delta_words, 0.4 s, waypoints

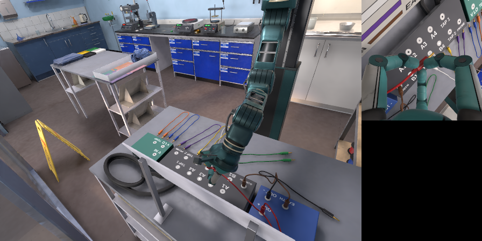R 41 531 406, -34 88 34, 31 -24 92, 12, tips 0 -14 136, 11 6 136, -13 8 136. Base. Camera 1503, -7 60 79, 99 12 0

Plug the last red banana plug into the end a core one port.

R right 29 down 11 near 15 tipnear 18 ccw 5 tipright 20 close 12t500503498i500500500m503497497 B500500500
